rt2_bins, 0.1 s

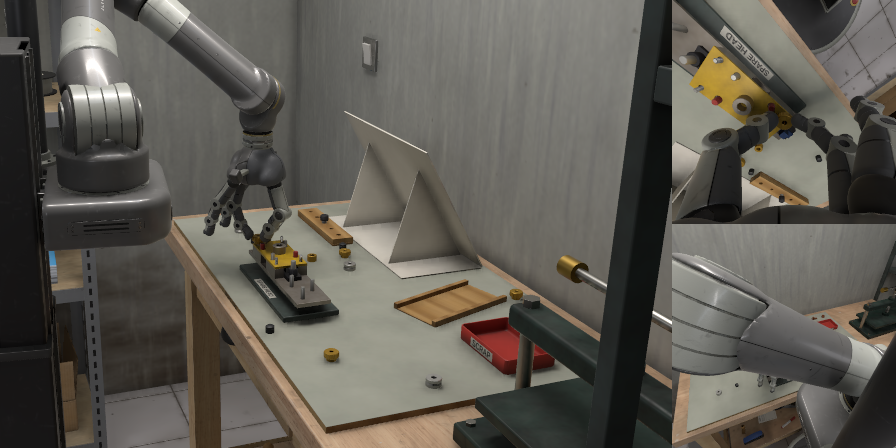R 354 201 112, 0 1 -100, -77 64 1, 17, tips 0 -20 175, 30 95 176, 0 20 178, -30 95 176. Base. Camera 54 -1498 707, 25 91 -32, 97 -25 3

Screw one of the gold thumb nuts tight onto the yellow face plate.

0 129 129 129 128 127 124 252 128 128 128 128 128 128 128 128 128 128 128 128 128 128 128
